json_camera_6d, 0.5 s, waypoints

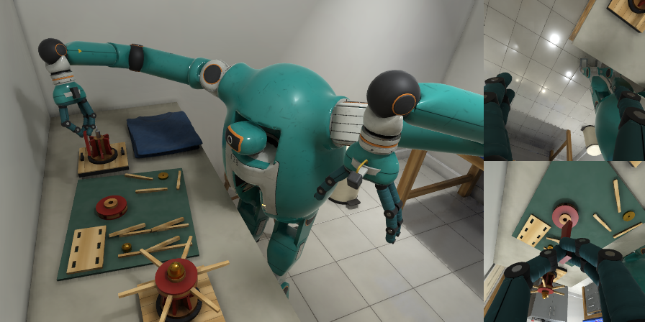R -481 -88 1013, 19 92 35, 55 -39 74, 0, tips 0 -6 145, 12 2 144, -12 10 147. L 212 95 627, -5 82 57, -75 -40 53, 126, tips 0 75 145, 12 -74 147, -12 -74 147. Base. Camera 792, 4 -82 -57
{"right": {"position": [-0.481, -0.088, 1.013], "rotation": [-0.811, -0.055, 0.582, 0.555, -0.389, 0.736], "gripper": 0.000, "thumb": [0.000, -0.006, 0.145], "index": [0.012, 0.002, 0.144], "middle": [-0.012, 0.010, 0.147]}, "left": {"position": [0.212, 0.095, 0.627], "rotation": [-0.662, 0.401, -0.633, -0.748, -0.405, 0.526], "gripper": 0.126, "thumb": [0.000, 0.075, 0.145], "index": [0.012, -0.074, 0.147], "middle": [-0.012, -0.074, 0.147]}, "base": [0.000, 0.000, 0.000]}

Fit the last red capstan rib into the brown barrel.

{"right": {"position": [-0.537, -0.193, 1.164], "rotation": [-0.827, -0.034, 0.561, 0.521, -0.420, 0.743], "gripper": 0.000, "thumb": [0.000, 0.004, 0.140], "index": [0.012, -0.001, 0.142], "middle": [-0.012, -0.003, 0.141]}, "left": {"position": [0.212, 0.095, 0.627], "rotation": [-0.662, 0.402, -0.633, -0.748, -0.404, 0.526], "gripper": 0.126, "thumb": [0.000, 0.075, 0.145], "index": [0.012, -0.074, 0.147], "middle": [-0.012, -0.074, 0.147]}, "base": [0.000, 0.000, 0.000]}
